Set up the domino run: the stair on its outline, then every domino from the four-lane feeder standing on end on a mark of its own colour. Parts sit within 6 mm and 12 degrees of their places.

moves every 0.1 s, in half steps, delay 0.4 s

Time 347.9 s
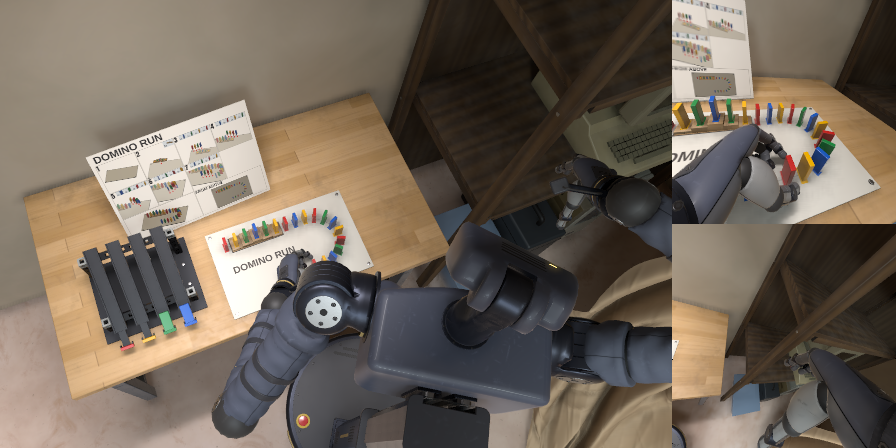C566 R627719366500600500517500598096t515488623i521606624m504606625r487607622l472604602e681667285 L516858372564571529541500409024t516480624i515427625m506456573r490459562l478461557e477785269

L424474464487482505500
L420480459479472508500
L418484458472464511500
L416486458466458515500
L414488457462452515500
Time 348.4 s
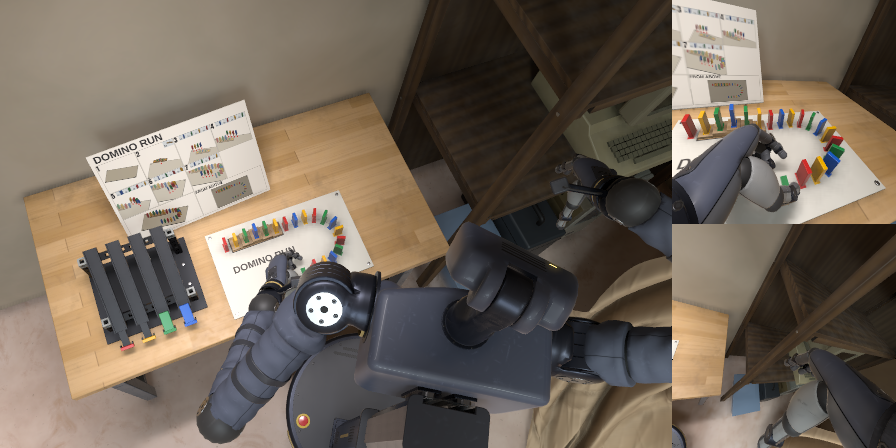C566 R627719366500600500517500598096t515488623i521606624m504606625r487607622l472604602e681667285 L504851367562573528545497411024t516480624i515426625m506457574r490459565l479461560e473775262

L414488457459450516500
L414488457459448516500e554540517
L413488459459448516500e526540530
L413488460459450516500
L414490461459450516500e468534544
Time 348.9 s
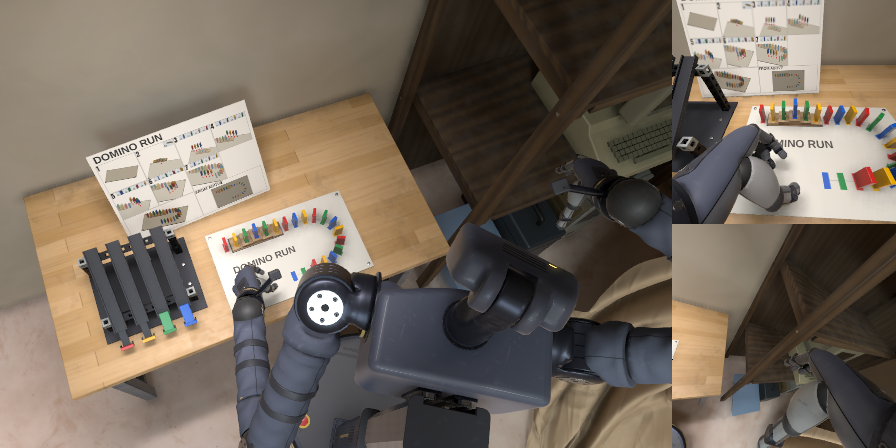C566 R628719366500600500517500598096t515488623i521606624m504606625r487607622l472604602e681667285 L481847355543587524575481437024t516480624i515426625m506457574r490459566l479461560e499781253

L414490461459450516500e423512541
L412490462459450516500e410504545
L409492463459450516500e424514557
L408494465462454515500e441518563
L410496466466460515500e447514559
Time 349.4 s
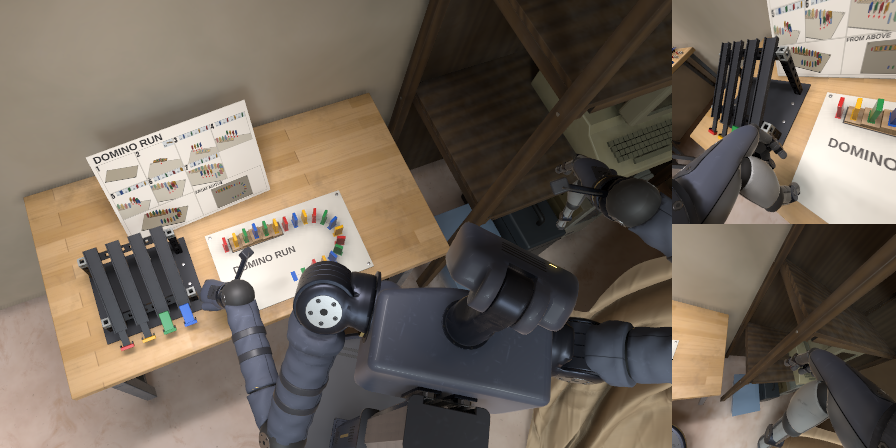C566 R628719366500600500517500598096t515488623i521606624m504606625r487607622l472604602e682667285 L456845343522597505597479487024t516480624i515426625m506457574r490459566l479461560e495788261

L415504468472468511500e454506549
L424516473481476507500e463502540
L449532487489488504500
L477542502
L494534508
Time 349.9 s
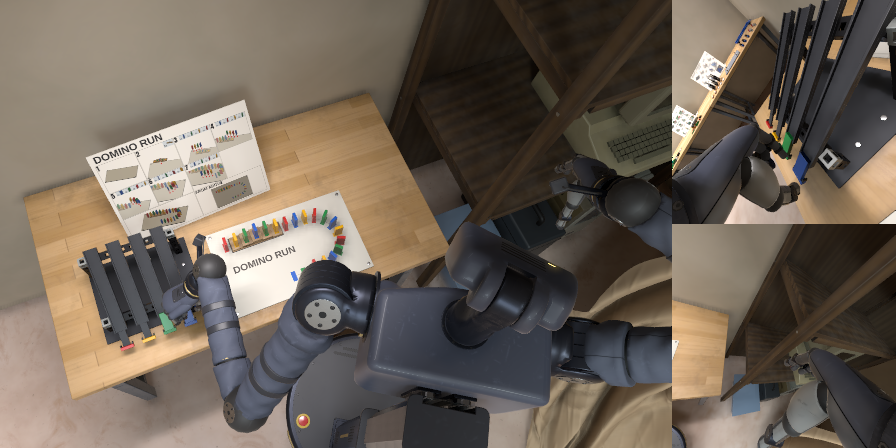C566 R627719366500600500517500598096t515488623i521606624m504606625r487607622l472604602e682667285 L432843331512597479594495533024t516480624i515426625m506457574r490459566l479461560e479791276

L497520505
L501510503
hold
L500500500
hold
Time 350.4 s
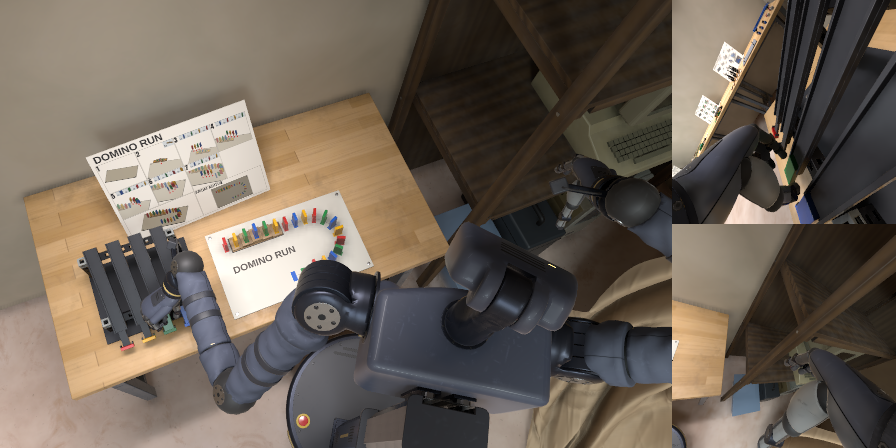C566 R627719366500600500517500598096t515488623i521606624m504606625r487607622l472604602e682667285 L422851329512596473591500541024t516480624i515426625m506457574r490459566l479461560e476792281

Lt500496500i500504500
Lt500495500i500505500
Lt499495500i499505500
Lt499496500i499505500
Lt500496500i500505500
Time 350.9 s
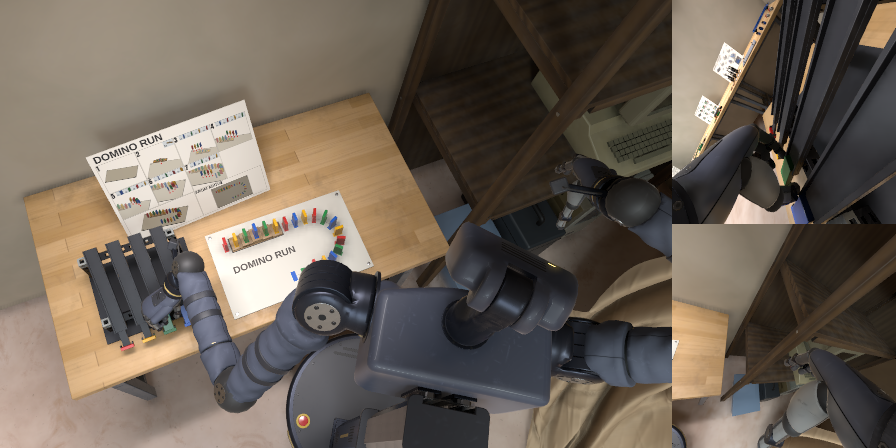C566 R627719366500600500517500598096t515488623i521606624m504606625r487607622l472604602e681667285 L422852330512596473591500540023t516479624i515427625m506457574r490459566l479461560e476793281

Lt500496500i501506500
Lt500496500i501506500
Lt500499500i500501500
Lt500496499i500505498l500500499
Lt501492498i501510497m500500497r500500498l500500498
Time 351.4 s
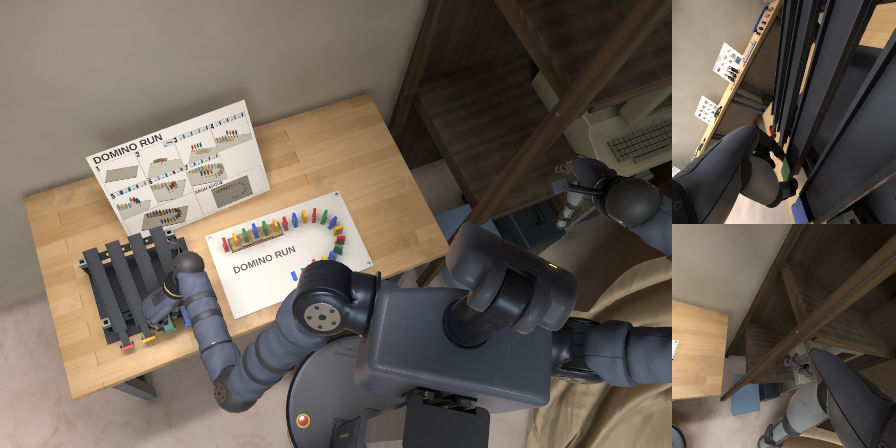C566 R627719366500600500517500598096t515488623i521606624m504606625r487607622l472604602e681667285 L422852330512596473591500540012t515473624i515435626m506457574r490459566l479461560e476793281

Lt501489497i502513496r500500497l501500497
L501494498m500500497
L504486495t501489497m500500497r500500497l501499497
L515476492505508498500m500500497r500500497
L529468494513518495500m500500497l500500498
L551466504524528492500m500500497r500499497l500500498
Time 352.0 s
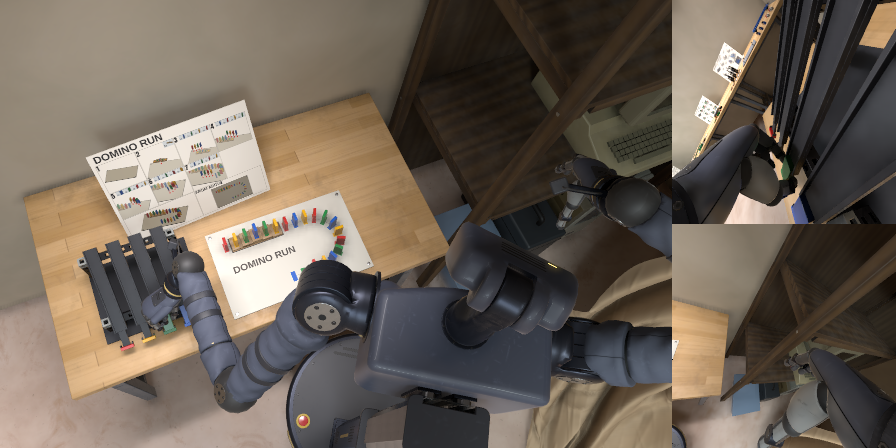C566 R627719366500600500517500598096t515488623i521606624m504606625r487607622l472604602e681667285 L422852330512596473591500540010t515471624i516436625m506456572r490459563l479461557e476793281

L573474519530536488500e541476433
L588482533533540487500m500500497r500499497l500499498e543476438
L599490543533542487500e547482447
L605496550533542487500m500500497r500499498l500499498e550484455
L606500551533542487500e545482462
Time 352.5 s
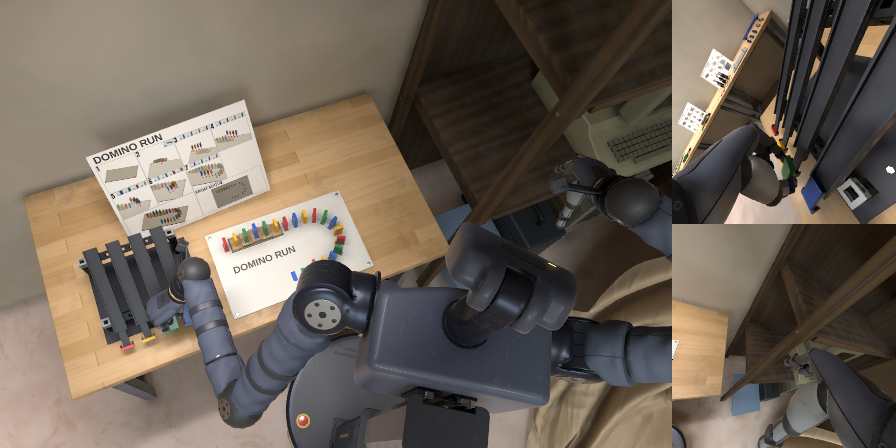C566 R627719366500600500517500598096t515488623i521606624m504606625r487607622l472604602e681667285 L431845330513598484596491525010t515471624i516437625m506456567r490459559l479461554e483788268

L606504551533542487500e539482465
L604510552534542485500m500499499r500499499l500499499e531482473
L603512554536542486500e522484477
L604514552536542486500e512486484
L604518552534542485500e497490492
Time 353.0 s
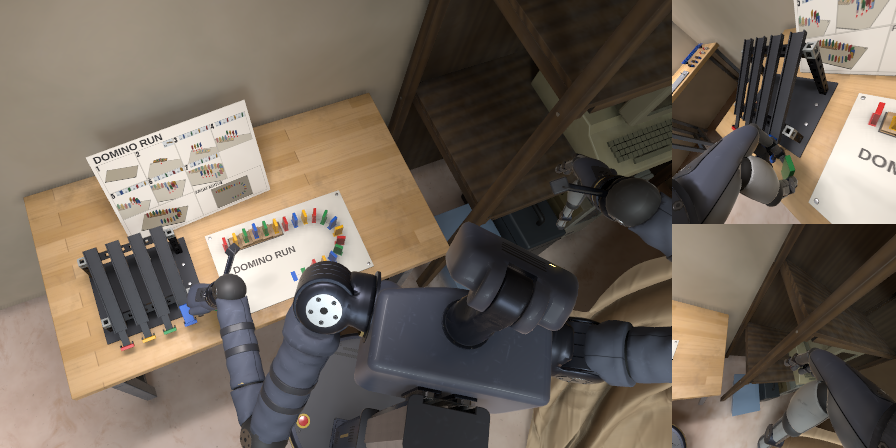C566 R627719366500600500517500598096t515488623i521606624m504606625r487607622l472604602e681667285 L459843343523597507596479481010t515471624i516437625m506456563r490458557l478459551e495784256

L600522550533542487500e481494502
L593526547533542487500e457496511
L582528542534542485500
L566530534534542485500
L549530523533540487500
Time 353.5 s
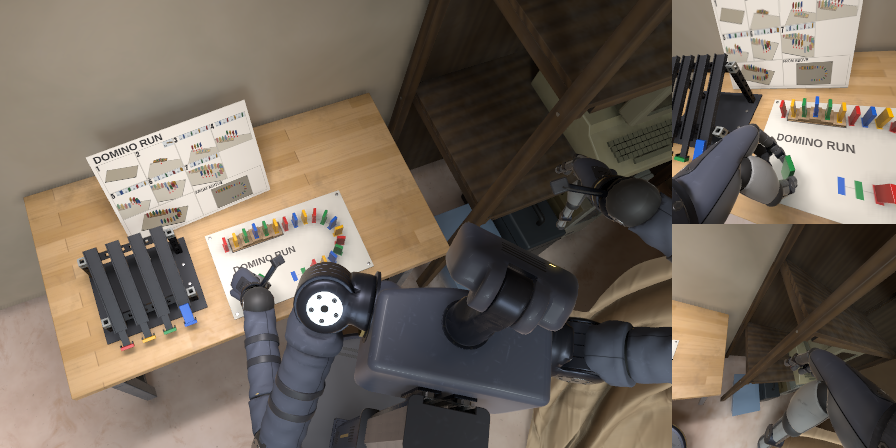C566 R628719366500600500517500598096t515488623i521606624m504606625r487607622l472604602e681667285 L488846358541588523577480440010t515471624i516437625m506455563r490457556l478458551e497781254

L531526515527532491500
L516520508517522493500
L505512503509512495500
hold
L500500500
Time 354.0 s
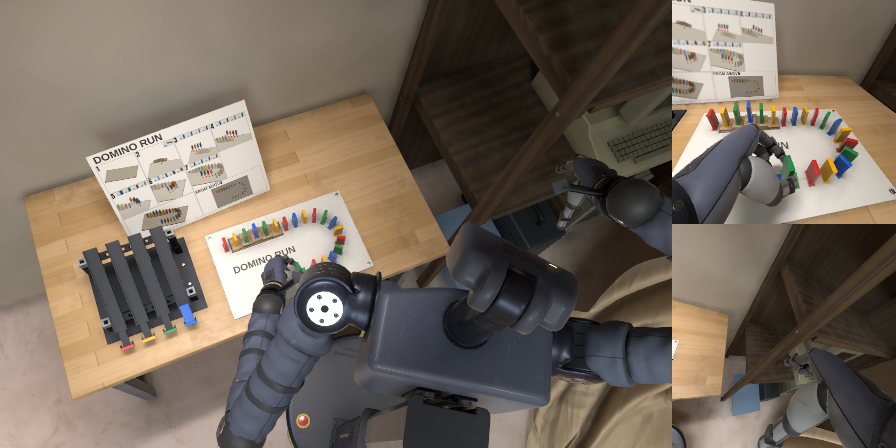C566 R627719366500600500517500598096t515488623i521606624m504606625r487607622l472604602e682667285 L507852367561574529547496412010t515471624i516437625m506455563r490457556l478458551e473778264

hold
hold
hold
hold
L499500502
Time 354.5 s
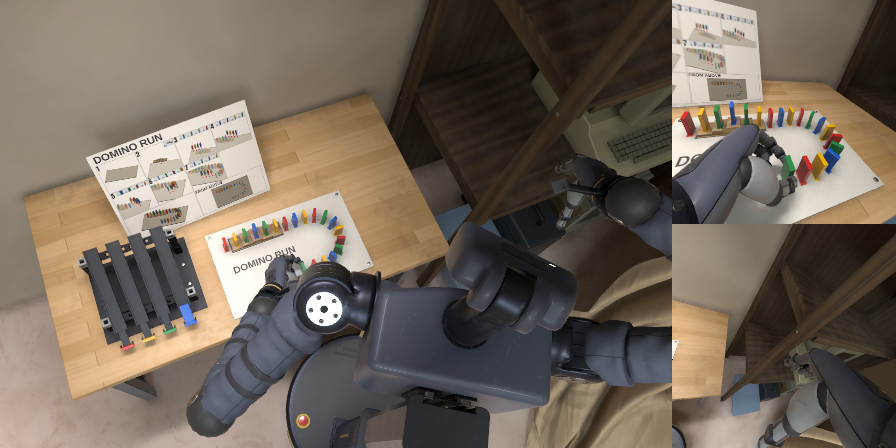C566 R628719366500600500517500598096t515488623i521606624m504606625r487607622l472604602e681667285 L509854368565571529540500409010t515471624i516437625m506455563r490457556l478458551e467776269

hold
hold
hold
L504512500
L508522502500498500500
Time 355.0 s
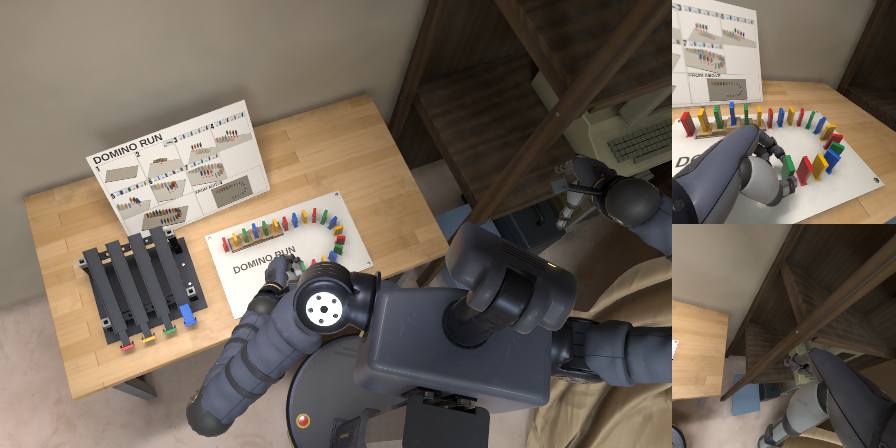C566 R627719366500600500517500598096t515488623i521606624m504606625r487607622l472604602e681667285 L508854368565571529540500408010t515471624i516437625m506455563r490457556l478458551e466776269

L505522503
L504516502
hold
hold
Lt500492498i501509498
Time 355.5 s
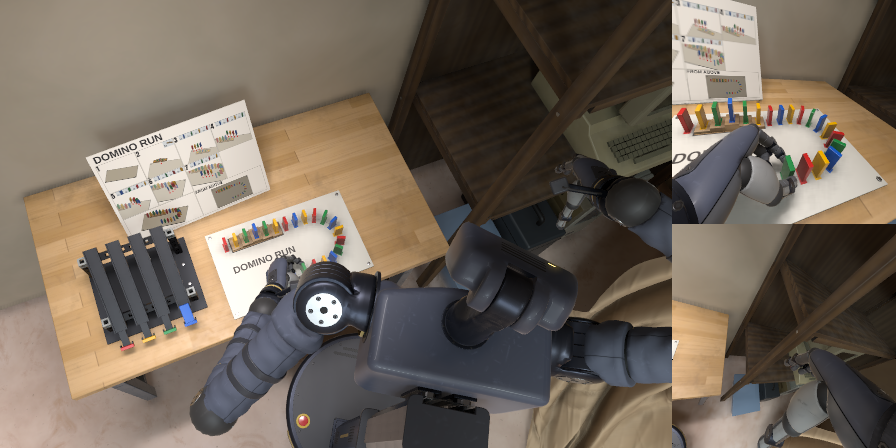C566 R627719366500600500517500598096t515488623i521606624m504606625r487607622l472604602e681667285 L509857369565571529541500409010t515471624i516437625m506455563r490457556l478458551e468779270

Lt500497499i500503499
Lt500501500i500499500
Lt500502500i500498500
Lt500503500i500497500
Lt500504500i500496500
Lt500506500i500493500m500501505r500502504l500501503
Lt499505500m500501506r500501504
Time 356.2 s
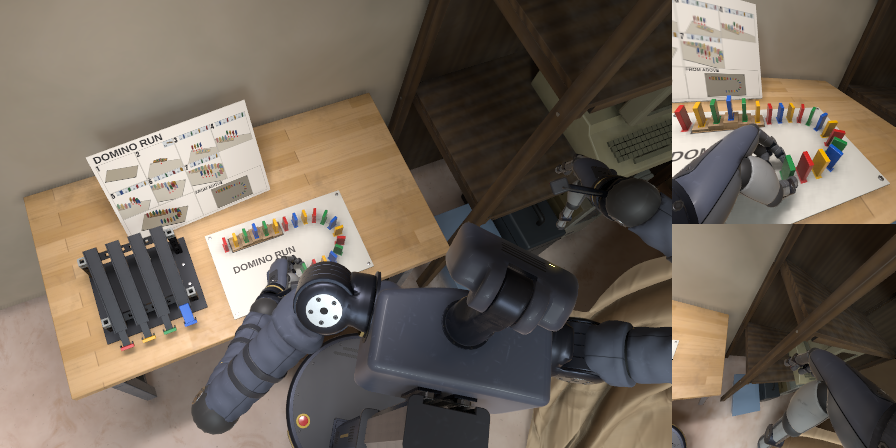C566 R628719366500600500517500598096t515488623i521606624m504606625r487607622l472604602e681667285 L510858369565571529541500409012t516472624i516436625m506455563r490457556l478458551e468779271

Lm500500506r500502507l501502506
Li499499500m500500506r500500504l501501503
L498500499m500500505r500500503
L493494497r500500502l500500502
L486486493m500500502
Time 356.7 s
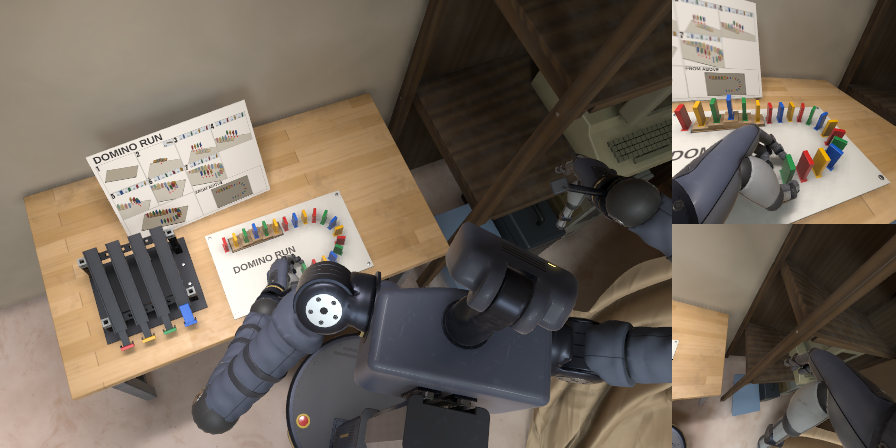C566 R627719366500600500517500598096t515488623i521606624m504606625r487607622l472604602e681667285 L510858369565571529541500409022t516479624i516428625m506456568r490458559l478460553e468779271

L473474487r500500502
L460468481497498501500r500500502l500500502
L448472475492490503500r500501501
L437482470487482505500r500501501
L434492466479472508500
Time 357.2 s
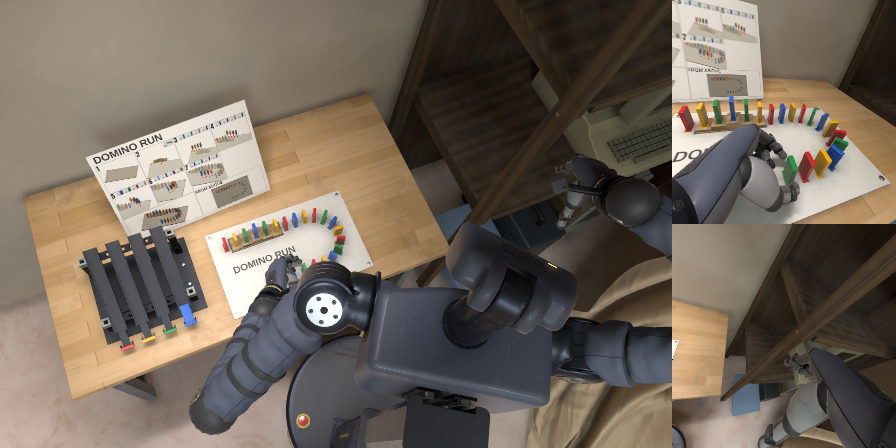C566 R628719366500600500517500598096t515488623i521606624m504606625r487607622l472604602e681667285 L507856368565571529541500409023t515480624i515427625m506456574r490459564l478461558e465775270

L432498465471464510500l501500500
L433502464464458514500
L433502464461452517500e622548463
L435500464461450517500e605552488
L432496465461450517500e580552509
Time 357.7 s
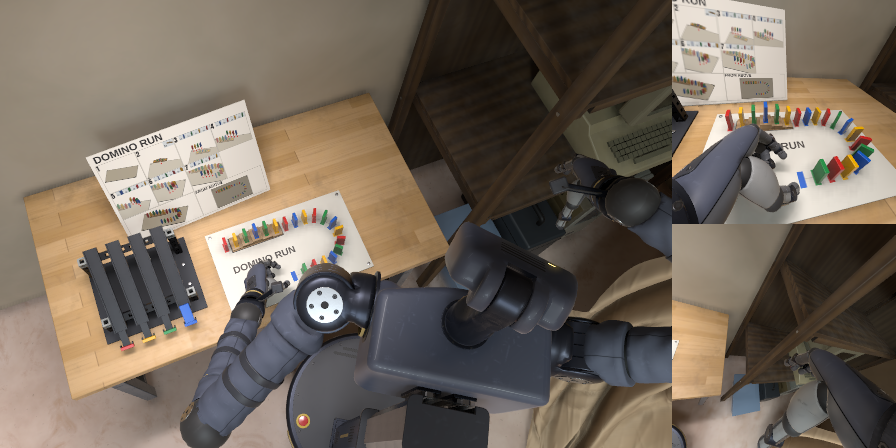C566 R627719366500600500517500598096t515488623i521606624m504606625r487607622l472604602e681667285 L491851360556577529556491418023t515480624i515427625m506456574r490460566l478461559e474770257

L432492465459450516500
L433486468459450516500
L435482469459450516500e474532541
L434478471459450516500e426512542
L432476472459450516500e428518554
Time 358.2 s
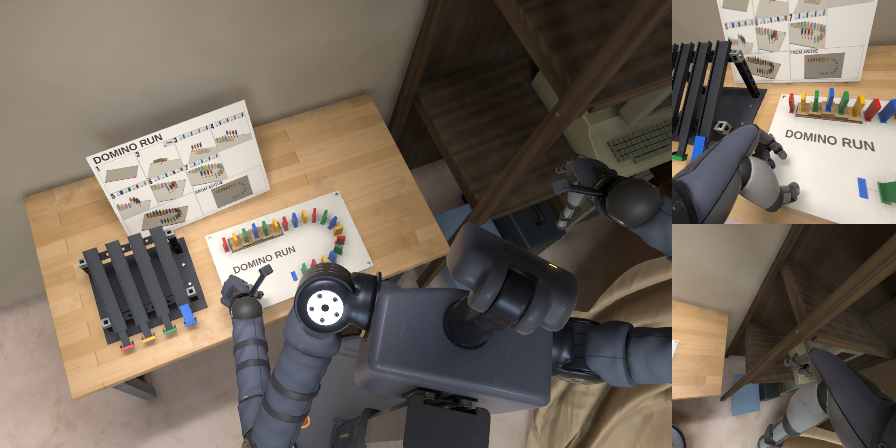C566 R628719366500600500517500598096t515488623i521606624m504606625r487607622l472604602e681667285 L472851350533593519587478456023t515480624i515427625m506456574r490460566l479461559e498782254

L431474473459452516500e459538567
L432472474462456515500
L433476477465460512500
L433496481472468511500
L440518491480476508500
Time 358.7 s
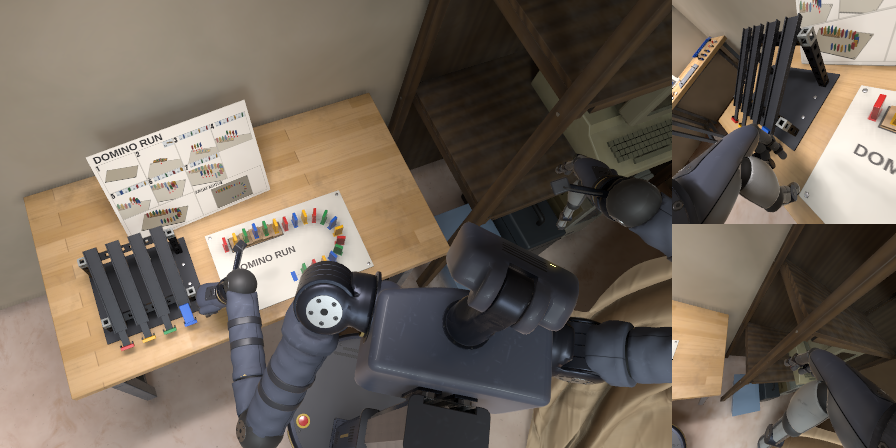C566 R627719366500600500517500598096t515488623i521606624m504606625r487607622l472604602e682667285 L453846340516598494598484509023t515480624i515427625m506456574r490460566l479461559e487790267

L460536501489488504500
L482544509
L494534508
L499520506
hold
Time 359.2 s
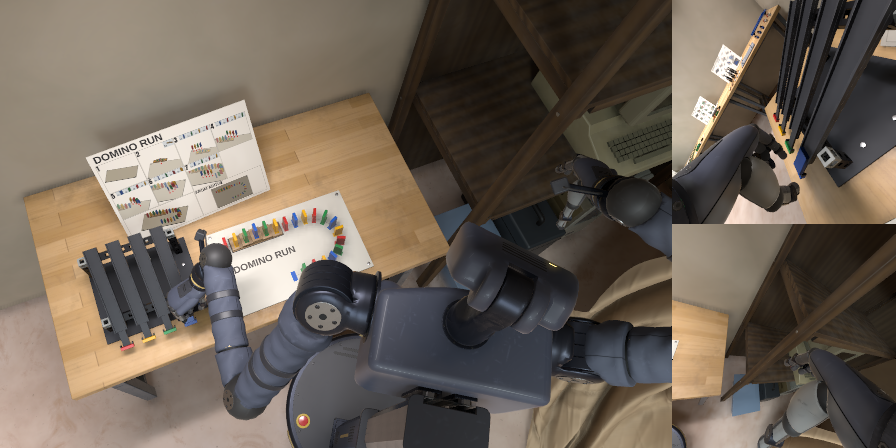C566 R627719366500600500517500598096t515488623i521606624m504606625r487607622l472604602e682667285 L436845334512596474591499540023t515480624i515427625m506456574r490460566l479461559e480795281

L500504500
hold
hold
hold
hold
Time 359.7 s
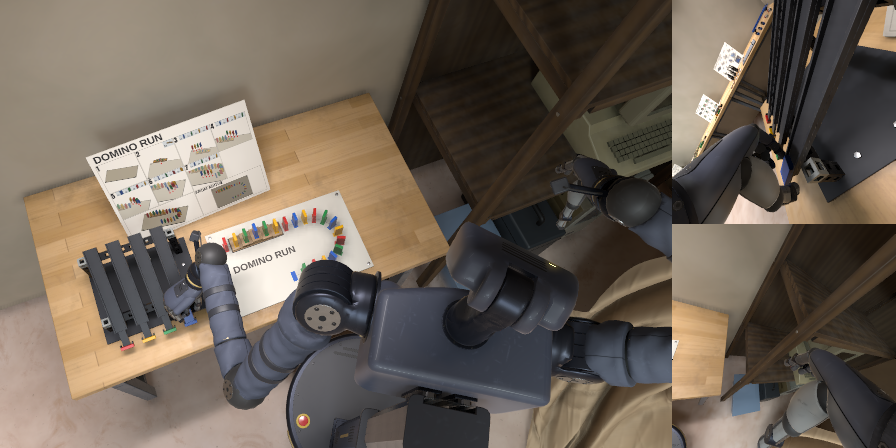C566 R628719366500600500517500598096t515488623i521606624m504606625r487607622l472604602e681667285 L435852336512596473592500540023t515480624i515427625m506456574r490460566l479461559e481796283

L501498498
L501498498
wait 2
Lt500495500i500505500
hold
Li500506500
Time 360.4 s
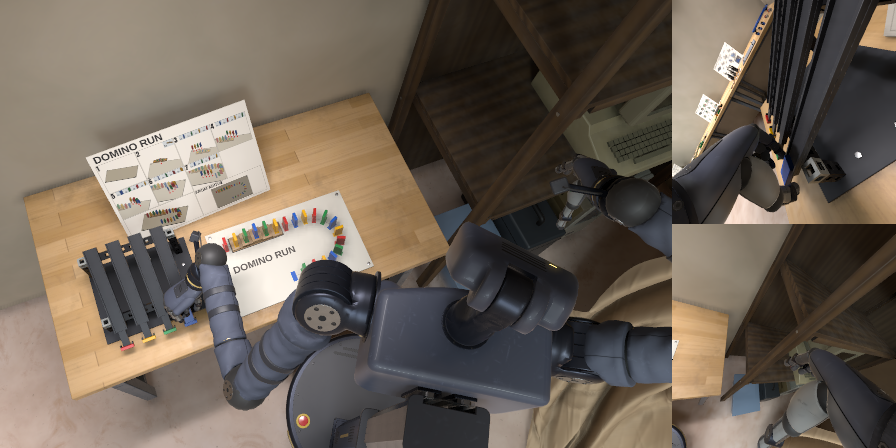C566 R627719366500600500517500598096t515488623i521606624m504606625r487607622l472604602e681667285 L435852335512596473592500540023t515480624i515427625m506456574r490460566l479461559e481796283

Lt500496500i500506500
Li500506500
Lt500496500i501506500
Lt500496500i500502500
Lt500499500i500504499
Lt500495499i501508498m500500499r500500499l500500499
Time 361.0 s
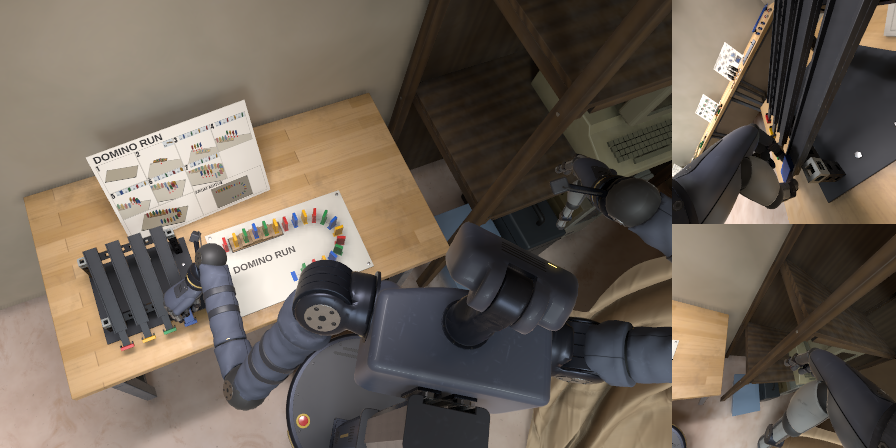C566 R627719366500600500517500598096t515488623i521606624m504606625r487607622l472604602e681667285 L435852335512596473592500540014t515474624i515434626m506456574r490460566l479461559e481796283

Lt501491497i502512496m500500497r500500497l500500497
L501496498t501489497i502513496
L504490497m500500497r500500497l501500497
L512482494503504499500m500500497r500500497l501499498
L522472491511512496500m500500497l501499498e506482461
L543472498519522493500m500500497r500500497l500500498
L562480514525532490500
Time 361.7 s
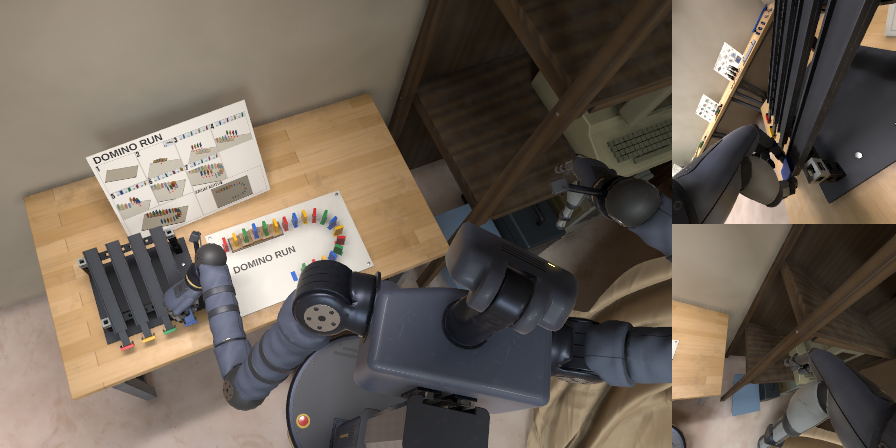C566 R627719366500600500517500598096t515488623i521606624m504606625r487607622l472604602e681667285 L434851335512596473592500540010t515472624i515438625m506456571r490460563l479461557e481796282

L577492528533542487500m500500497r499500497l500500498
L583500535537546487500e523458433
L586504539538548485500m500500497r500499498l500499498e503444433
L585506541541550484500e505448443
L584510542542550482500
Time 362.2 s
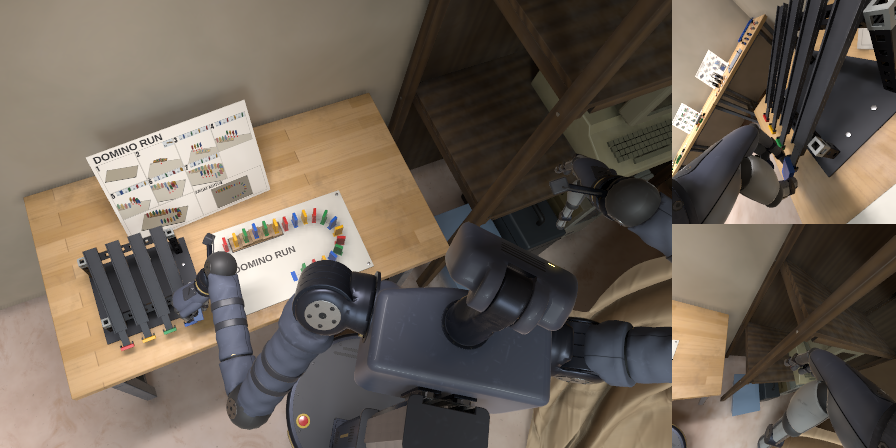C566 R628719366500600500517500598096t515488623i521606624m504606625r487607622l472604602e681667285 L446845337514598486597489520011t515472624i515438625m507456567r491460559l479460554e487791269

L584510542542550482500m500499498r499499499l500499499
L585510545541552484500
L583510544541552484500
L581512543541550484500r500498499
L579516542541550484500
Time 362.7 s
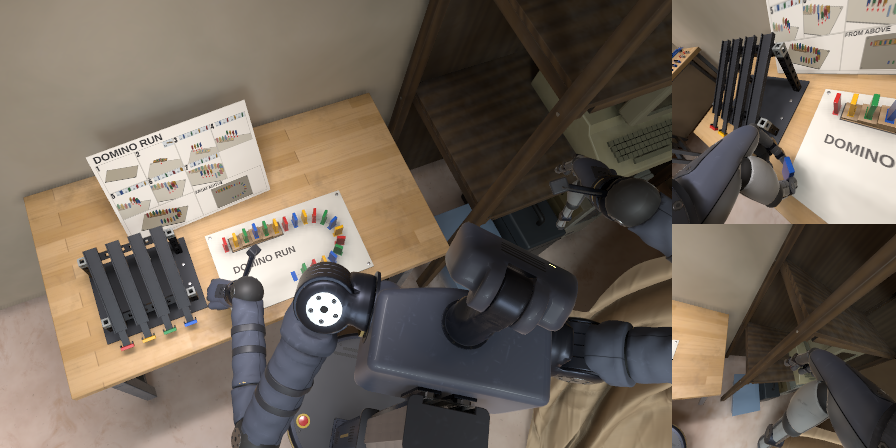C566 R627719366500600500517500598096t515488623i521606624m504606625r487607622l472604602e681667285 L469847349528595513592477469011t515472624i515438625m507456564r491459557l479459551e489779255

L572520539541548484500
L559522530536544484500
L540522519530536488500
L523520513522528491500
L510514507513518495500
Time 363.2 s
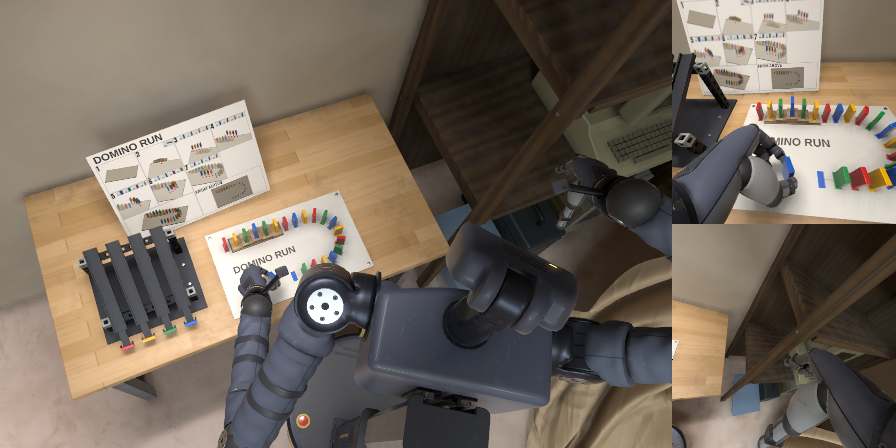C566 R628719366500600500517500598096t515488623i521606624m504606625r487607622l472604602e682667285 L493849361551582527563487424011t515472624i515438625m507455562r490457556l478458551e476773258

L504508502505508498500
hold
hold
hold
L502508505493500505500
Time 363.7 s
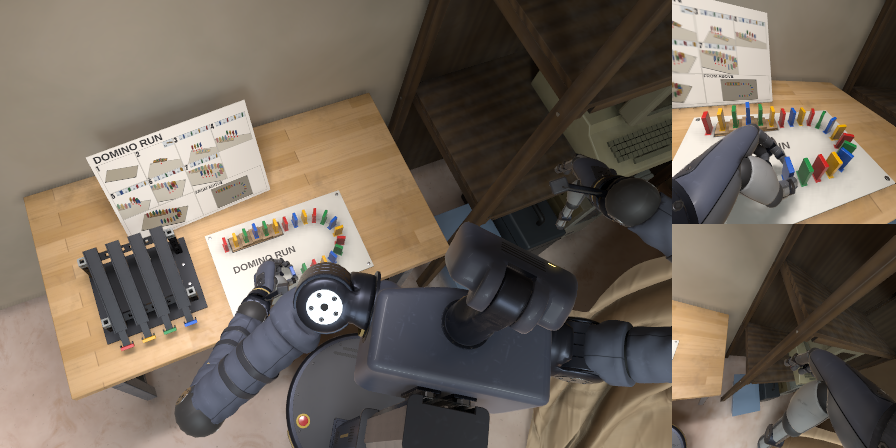C566 R627719366500600500517500598096t515488623i521606624m504606625r487607622l472604602e681667285 L502854365565571529540500409011t515472624i515438625m507455562r490457556l478458551e461771270

L506518510486500511500
L505518507489500508500
L502514501
L501508498
L500504500
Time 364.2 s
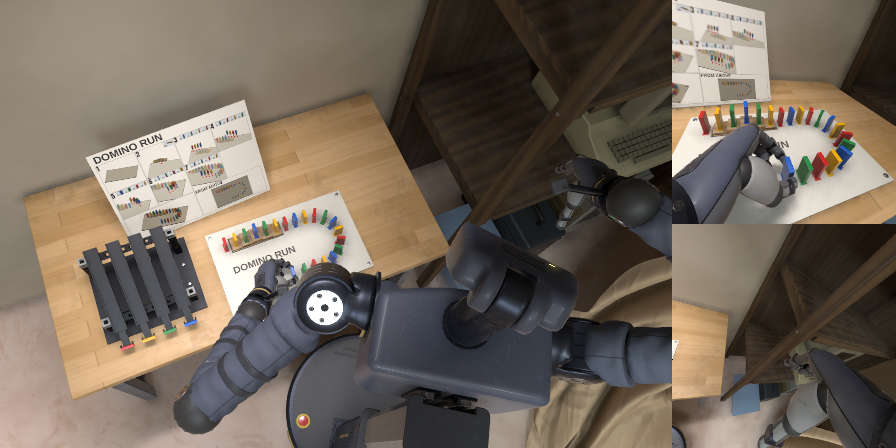C566 R627719366500600500517500598096t515488623i521606624m504606625r487607622l472604602e681667285 L502855366563573526540498408011t515472624i515438625m507455562r490457556l478458551e463773270

hold
L500502500
Lt500492498i501508498
Lt500497499i500503499
Lt500501500i500499500
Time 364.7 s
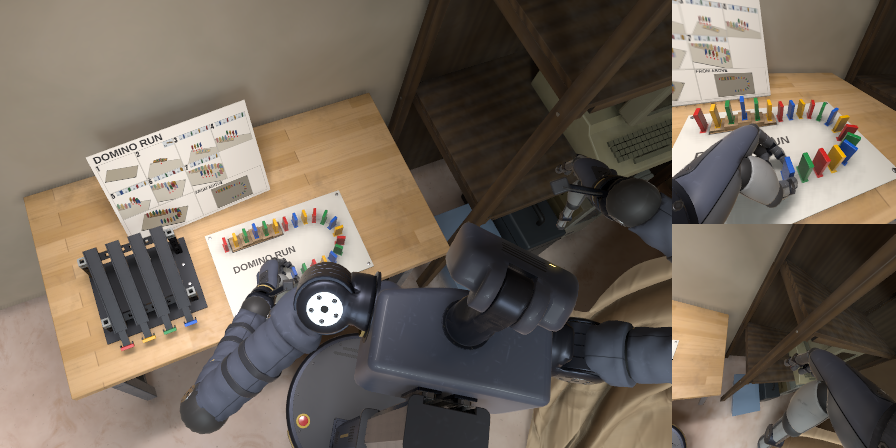C566 R627719366500600500517500598096t515488623i521606624m504606625r487607622l472604602e681667285 L503858366561575524540496409011t516472624i515438625m507455562r490457556l478458551e464775271

Lt500502500i500498500
Lt500503500i500497500
Lt500504500i500496500
Lt500506500i500491500m500501505r500502504l500502504
Lt500504500m500502507r500501504l500501503
Lm500501508r500502507l501502506
Lm499500506l500500503
L498498499m499500505r500500504l500500503
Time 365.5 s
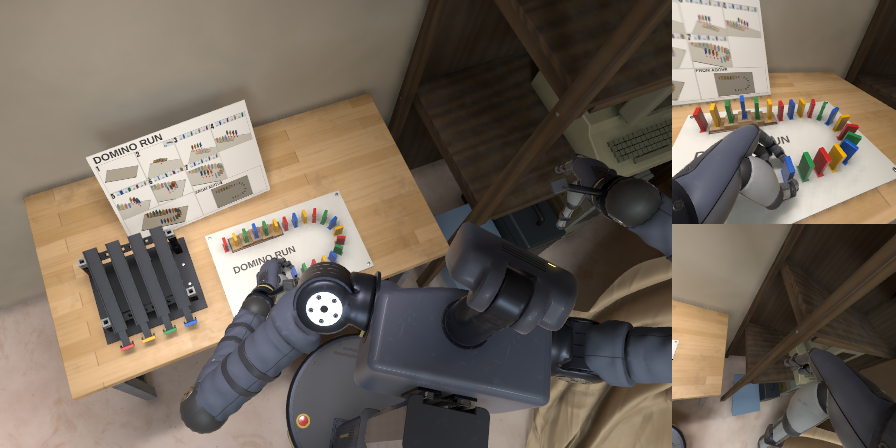C566 R627719366500600500517500598096t515488623i521606624m504606625r487607622l472604602e681667285 L503858366561576524540496409018t516477624i515433625m507455562r490457556l478458551e464775271

L495492497r500500502l500500502
L487484496m500500502r500500502
L475472492
L464460492499500502500r500500501l501500501
L450448498494492504500r500500501
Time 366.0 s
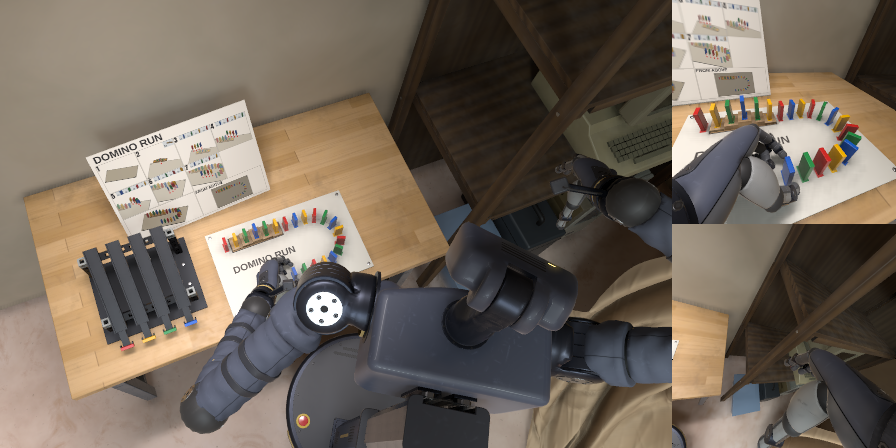C566 R627719366500600500517500598096t515488623i521606624m504606625r487607622l472604602e681667285 L502858366561576524540496409024t515480624i515426625m506457572r490459563l478460557e464774271

L438440508487482505500
L435438515481474507500l500501501
L437440521478468509500
L442444519474466512500
L451452514474466512500e541544489
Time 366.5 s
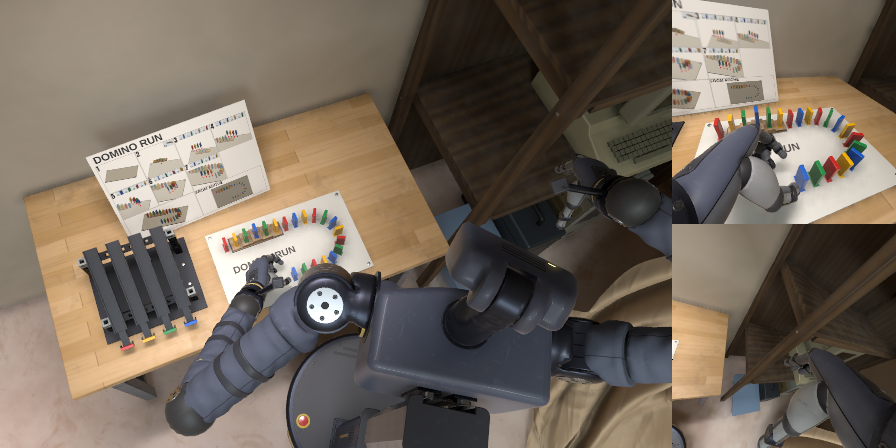C566 R627719366500600500517500598096t515488623i521606624m504606625r487607622l472604602e681667285 L492847365559577524544494411024t515480624i515426625m506457574r490460566l479460559e458763267

L463464509480470510500e546556496
L475476506485476508500e538552505
L488488503491488505500e521532508
hold
hold
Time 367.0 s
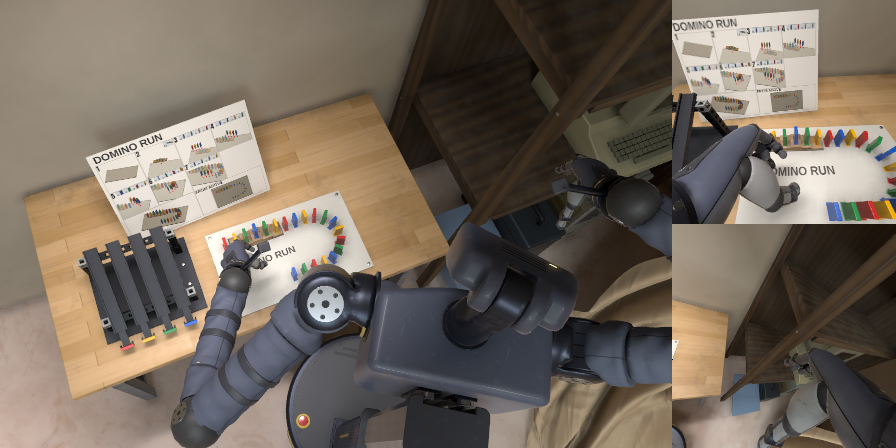C566 R627719366500600500517500598096t515488623i521606624m504606625r487607622l472604602e681667285 L476833369544587521569482430024t515480624i515426625m506457574r490460566l479461560e466769263

L500500500500500500500
hold
hold
hold
hold
